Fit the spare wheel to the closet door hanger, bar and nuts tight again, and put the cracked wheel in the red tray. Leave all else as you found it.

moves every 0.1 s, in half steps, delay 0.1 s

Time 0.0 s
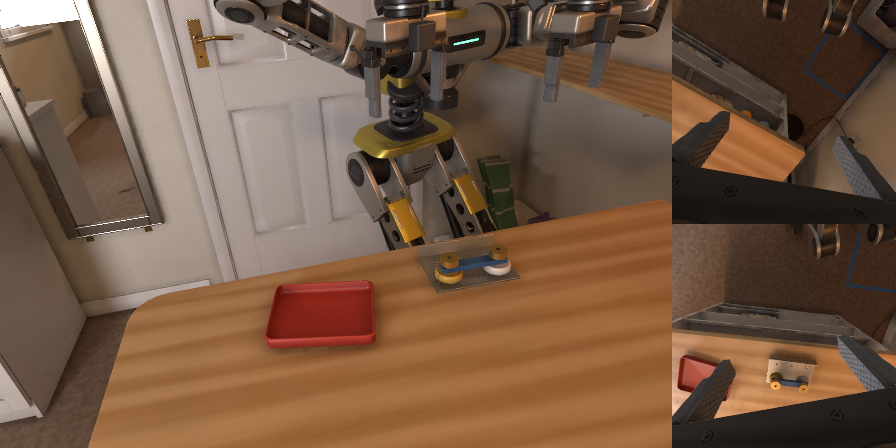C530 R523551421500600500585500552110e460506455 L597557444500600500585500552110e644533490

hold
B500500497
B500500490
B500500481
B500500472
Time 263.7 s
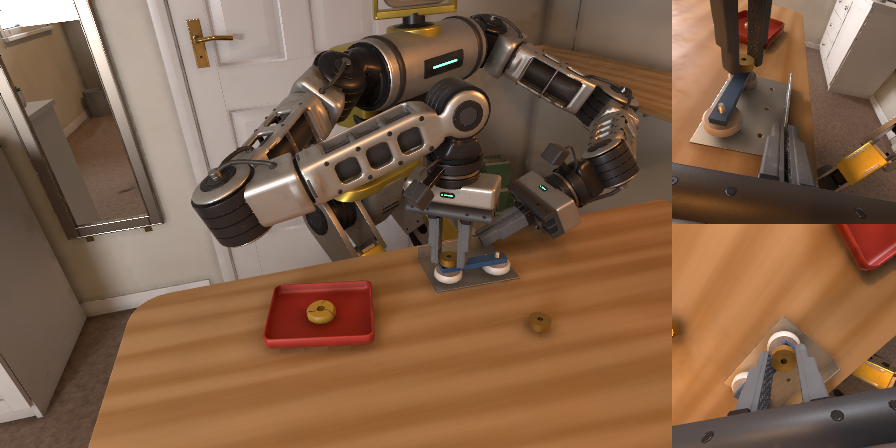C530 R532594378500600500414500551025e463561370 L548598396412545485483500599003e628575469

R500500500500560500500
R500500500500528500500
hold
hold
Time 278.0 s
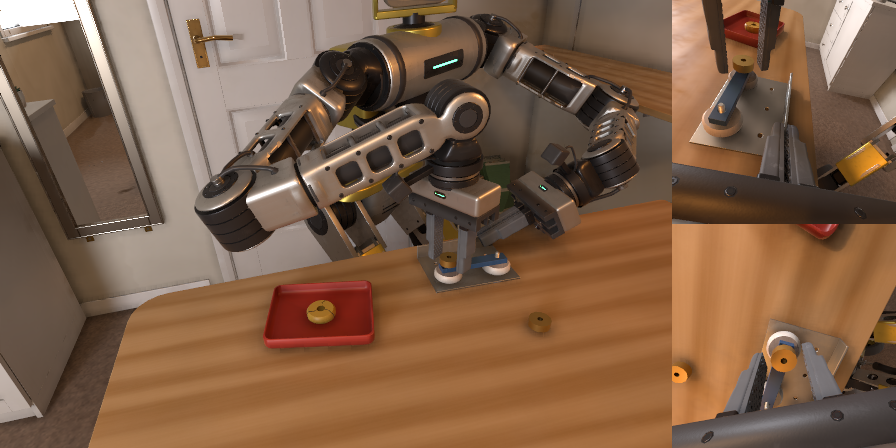C530 R532594378500600501437500577039e464563370 L548598396412545485483500599002e628575469

R500500500500426500500
R500500500500394500500
R498500500500384500500
R498500500500382500500
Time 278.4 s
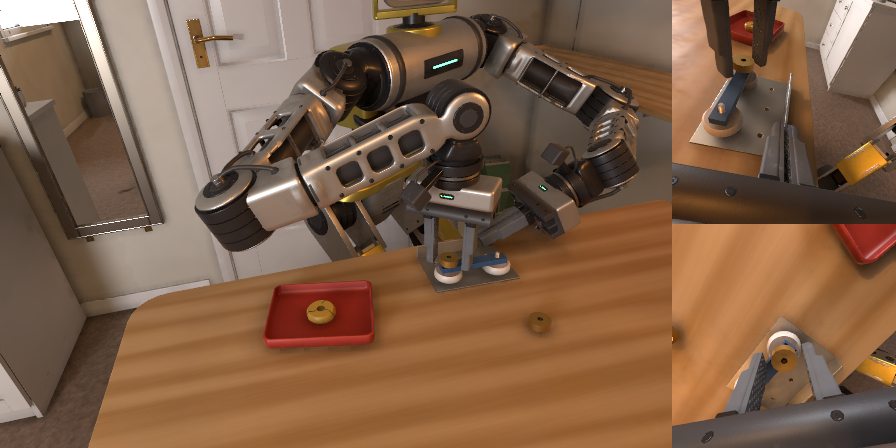C530 R532595378500600501408500539039e464563370 L548598396412545485483500599002e628575469

R500500500500382500500
R500500500500384500500
R500500500500384500500
R500500500500382500500
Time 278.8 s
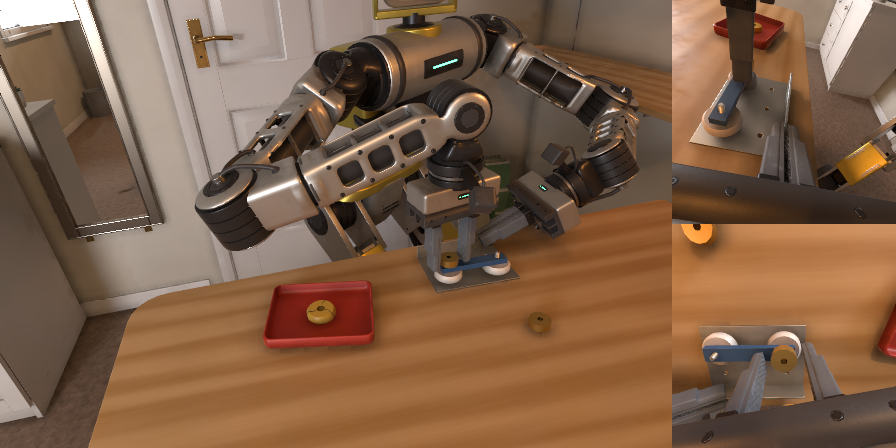C530 R532595378499600501412500452039e464563370 L548598396412545485483500599002e628575469

R500500500500382500500
R500500498500384500500
R500500498500384500500
R500500500500382500500
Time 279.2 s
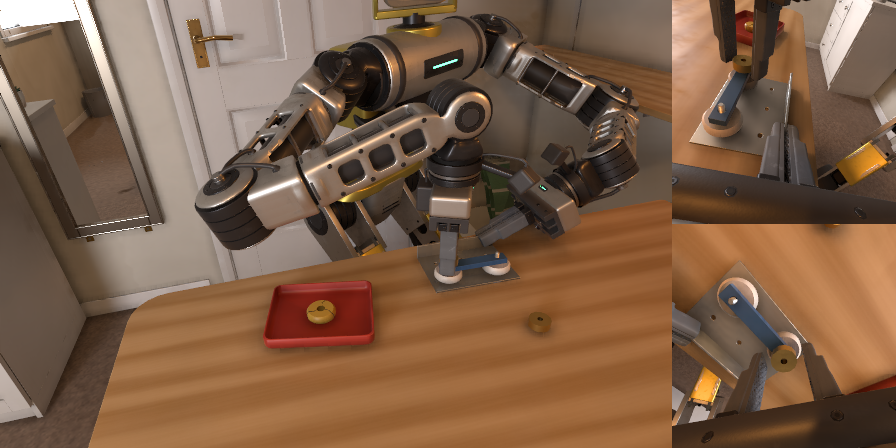C530 R532595378499600500482500402039e464562370 L548598396412545485483500599002e628575469

R500500502500382500500
R500500500500410500500
R500498498500458500500
R502498500
